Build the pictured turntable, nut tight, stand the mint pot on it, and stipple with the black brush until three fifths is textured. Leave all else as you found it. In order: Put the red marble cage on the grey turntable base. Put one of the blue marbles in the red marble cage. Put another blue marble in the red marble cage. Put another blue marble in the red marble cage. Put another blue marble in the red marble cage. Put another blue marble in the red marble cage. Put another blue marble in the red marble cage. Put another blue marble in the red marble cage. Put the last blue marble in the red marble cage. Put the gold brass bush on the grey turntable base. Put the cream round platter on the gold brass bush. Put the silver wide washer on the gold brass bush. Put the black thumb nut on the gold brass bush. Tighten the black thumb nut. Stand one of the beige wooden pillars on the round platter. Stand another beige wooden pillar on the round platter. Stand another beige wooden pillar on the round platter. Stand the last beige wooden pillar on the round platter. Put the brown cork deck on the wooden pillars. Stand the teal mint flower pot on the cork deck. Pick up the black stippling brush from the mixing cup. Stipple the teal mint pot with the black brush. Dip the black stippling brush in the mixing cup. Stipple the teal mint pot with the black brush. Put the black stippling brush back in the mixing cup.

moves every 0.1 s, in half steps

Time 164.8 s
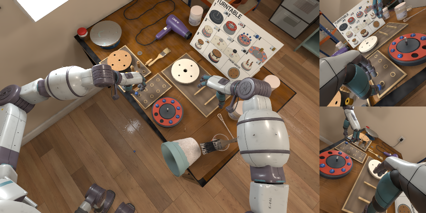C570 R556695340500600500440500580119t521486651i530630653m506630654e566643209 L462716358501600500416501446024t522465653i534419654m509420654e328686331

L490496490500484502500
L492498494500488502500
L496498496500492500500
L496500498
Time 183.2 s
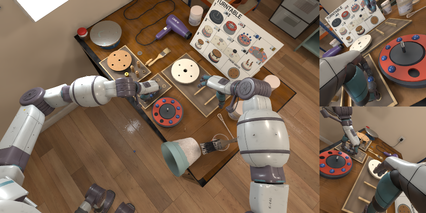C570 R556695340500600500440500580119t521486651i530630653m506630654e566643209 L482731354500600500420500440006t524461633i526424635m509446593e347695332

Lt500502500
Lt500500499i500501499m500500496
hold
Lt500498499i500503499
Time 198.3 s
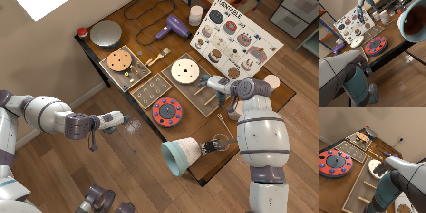C570 R556695340500600500440500580119t521486651i530630653m506630654e566643209 L442714307499600500419499441016t524468633i526416635m509446592e313687325

L445556547500514498500
L451582529500510498500
L462600507500506498500
L472612487e457518463
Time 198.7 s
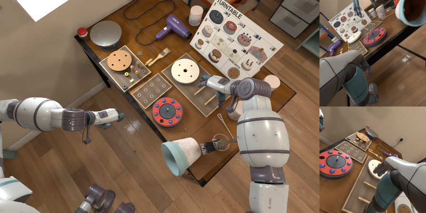C570 R556695340501600500440500580119t521486651i530630653m506630654e566643209 L433729313500600500415500447016t524468633i526415635m509446592e296685315

L476612481
L480612480
L482610482
L484614480e487532472
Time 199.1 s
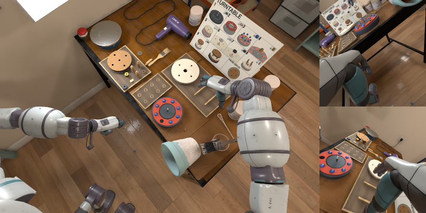C570 R556695340500600500440500580119t521486651i530630653m506630654e566644209 L429749310500600500415500447016t524468633i526415635m509446592e291691309

L485614476
L487614476
L489614476
L495612478e507548478
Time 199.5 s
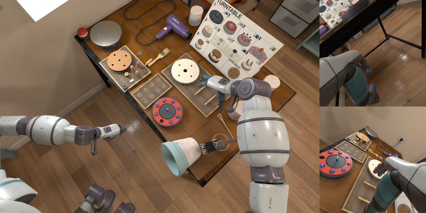C570 R556695340500600500440500580119t521486651i530630653m506630654e566643209 L426772306500600500415500447016t524468633i526415635m509446593e289699303

L501612478
L503612478
L501614476
L499614476e517554470
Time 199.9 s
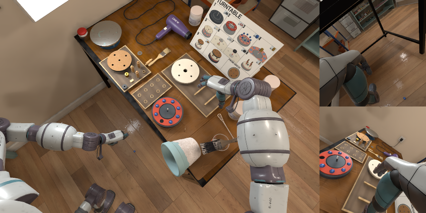C570 R556695340500600500440500580119t521486651i530630653m506630654e566643209 L426798301500600499415500447016t524468633i526415635m509446593e293711298

L497612476
L500610480
L501614478e523558467
L504614484
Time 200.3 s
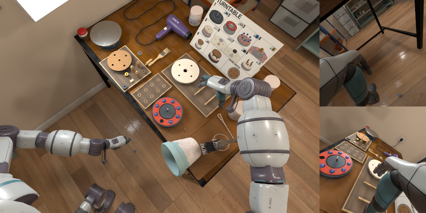C570 R556695340500600500440500580119t521486651i530630653m506630654e566643209 L426820296500600499415500447016t524468633i526415635m509446593e297721292

L504614486
L506612492e535554465
L508614494
L510616500
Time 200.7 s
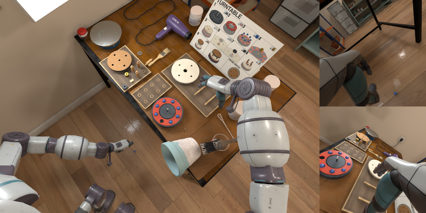C570 R556695340501600500440500580119t521486651i530630653m506630654e566643209 L427841294500600499415500448016t524468633i526415635m509446593e304732285

L510622500e549560465
L510620506
L508618508
L510614508
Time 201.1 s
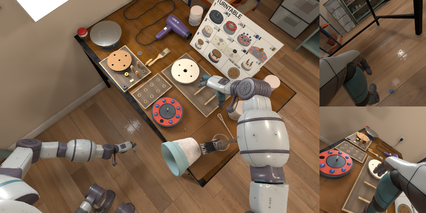C570 R556695340501600500440500580119t521486651i530630653m506630654e566643209 L429868295500600499415500448016t524468633i526415635m509446593e314744278

L514614506e571554456
L514614506
L508612504
L502602498
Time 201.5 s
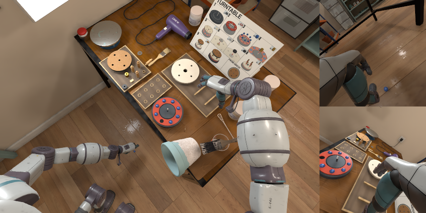C570 R556695340501600500440500580119t521486651i530630653m506630654e566643209 L431891296500600499415500448016t524468633i526415635m509446593e330755269

L502586498
L500568500
L500552500
L498534500
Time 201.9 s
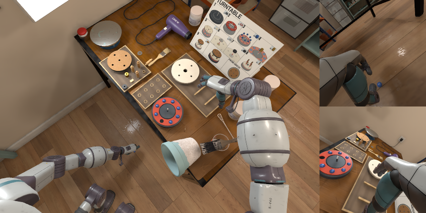C570 R556695340501600500440500580119t521486651i530630653m506630654e566643209 L431905296500600499415500448016t524468633i526415635m509446593e343762258

L500518500
hold
hold
L500500500
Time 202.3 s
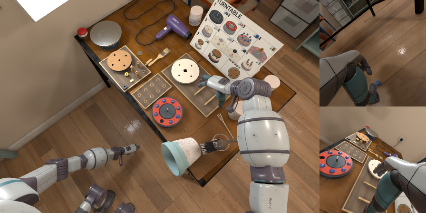C570 R556695340500600500440500580119t521486651i530630653m506630654e566643209 L431909296500600500415500447016t524468633i526415635m509446593e346764256

hold
hold
hold
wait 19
L500504500
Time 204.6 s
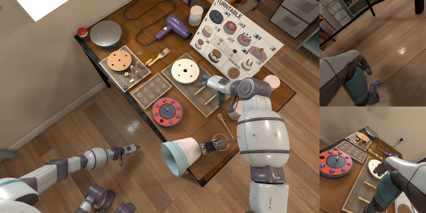C570 R556695340500600500440500580119t521486651i530630653m506630654e566643209 L431909296500600500415500447016t524468633i526415635m509446593e346764255

L500508500
L502514500
L504518500
L506524500
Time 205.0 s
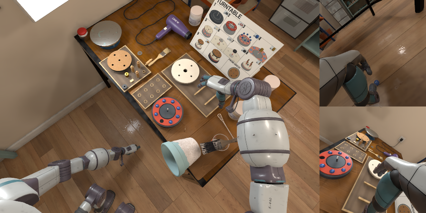C570 R556695340500600500440500580119t521486651i530630653m506630654e566643209 L432912296500600500415500447016t524468633i526415635m509446593e350765253

L504528500
L504528502
L502528500
L502522500
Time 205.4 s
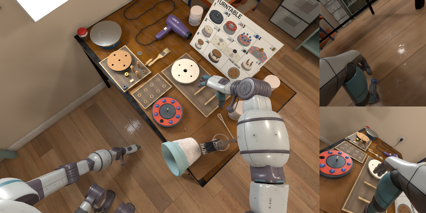C570 R556695340501600500440500580119t521486651i530630653m506630654e566643209 L432917296501600499415500447016t524468633i526415635m509446593e361766249

L502518496
L500510500
L502506500
L500502500
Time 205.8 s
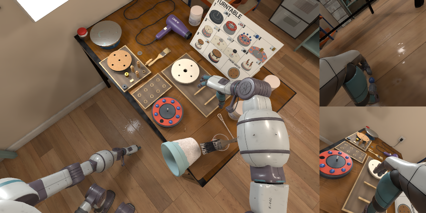C570 R556695340500600500440500580119t521486651i530630653m506630654e566643209 L432919295500600500415500447016t524468633i526415635m509446593e367767248

hold
hold
hold
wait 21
L500502500
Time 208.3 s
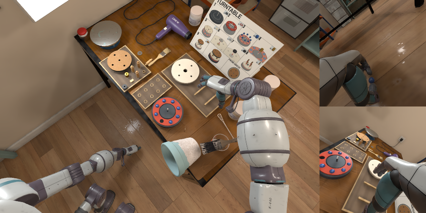C570 R556695340500600500440500580119t521486651i530630653m506630654e566643209 L432920295500600500415500447016t524468633i526415635m509446593e367767248

L500504500
L500506502t500498500i500502500
L500506502t500499500i500501500
L500506500t500498500i500502500
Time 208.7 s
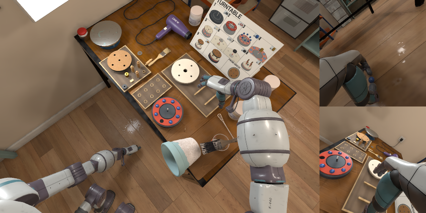C570 R556695340500600500440500580119t521486651i530630653m506630654e566643209 L432921296500600500415500447015t524467633i526417635m509446593e371766248

L500506500t500500501i500501500
Li500500501
L500502502t500501500i500499500
L500502500
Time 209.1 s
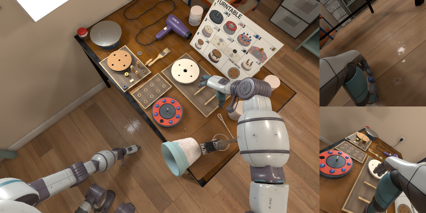C570 R556695340500600500440500580119t521486651i530630653m506630654e566643209 L432921296500600500415500447015t524467634i526417635m509446593e374766249

hold
hold
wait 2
Lt500497500i500502501
Lt500495500i500504501
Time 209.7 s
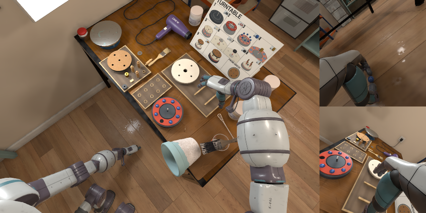C570 R556695340500600500440500580119t521486651i530630653m506630654e566643209 L432921296500600500415500447014t524466633i526418635m509446593e374766249

hold
Li500505500
Li501505500
Lt500499500i501505500
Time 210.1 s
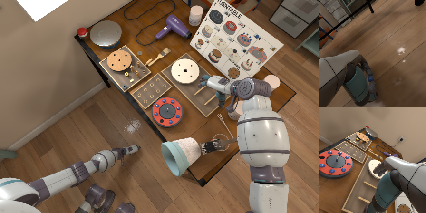C570 R556695340500600500440500580119t521486651i530630653m506630654e566643209 L432921296500600500415500447007t524462633i526423635m509446593e374766249

Lt500498500i500505500
Lt500502500i500501500
Lt500500499i500502499m500500499
Lm500500496
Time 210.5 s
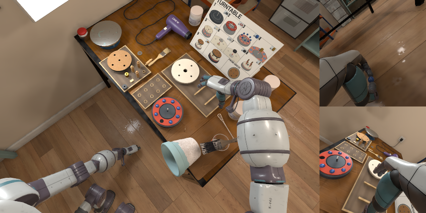C570 R556695340500600500440500580119t521486651i530630653m506630654e566643209 L432921296500600500415500447007t524463633i527425635m509446592e374766249

Lt501497499i501503499
Lm500500496
Lm500500496
Lt500497499m500500496
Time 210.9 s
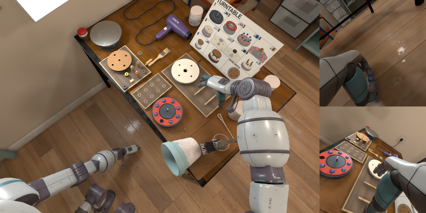C570 R556695340500600500440500580119t521486651i530630653m506630654e566643209 L432921296500600500415500447006t524462633i527425635m509446587e374766249

Lm500500496
hold
L500498500
L500494500
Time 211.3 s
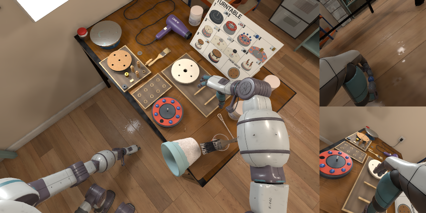C570 R556695340500600500440500580119t521486651i530630653m506630654e566643209 L432921296500600500415500447006t524462633i527425635m509446584e374766249

L500488502
L500484502
L498482502
L498480498
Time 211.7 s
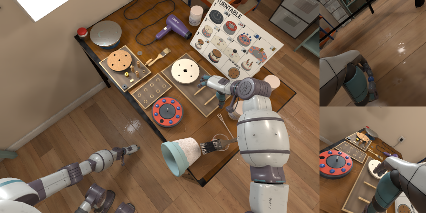C570 R556695340500600500440500580119t521486651i530630653m506630654e566643209 L432918296500600500415500447006t524462633i527425635m509446583e365767248

L500480500
L500482496
L500484500
L500488498
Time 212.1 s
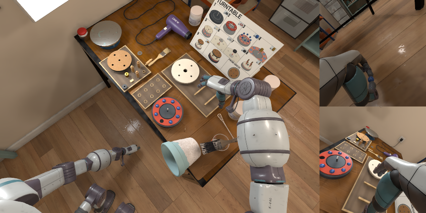C570 R556695340500600500440500580119t521486651i530630653m506630654e566643209 L432915296500600500415500447006t524462633i527425635m509446583e356766250

hold
L502498500
hold
hold
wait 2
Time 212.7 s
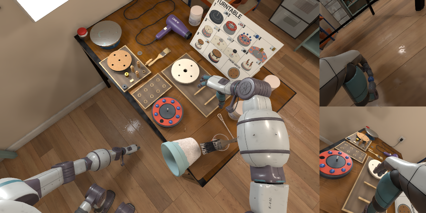C570 R556695340500600500440500580119t521486651i530630653m506630654e566643209 L432914296500600500415500447006t524462633i527425635m509446583e355766251

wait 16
Lt502497499
hold
hold
hold
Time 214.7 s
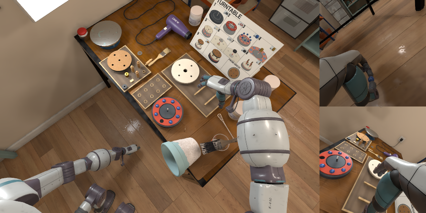C570 R556695340500600500440500580119t521486651i530630653m506630654e566643209 L432914296500600500415500447006t525462633i527425635m509446583e355766251

L500492500
L498482500
L496472500
L496466498e447482539
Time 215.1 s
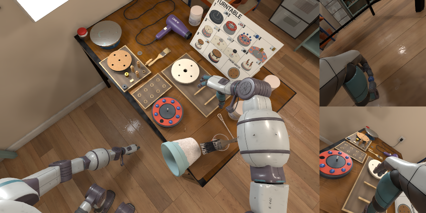C570 R556695340500600500440500580119t521486651i530630653m506630654e566643209 L432911296500600500415500447005t525462633i527425635m509446583e350765254

L496456498
L496446498
L496434498
L492424498t500498500i500503499
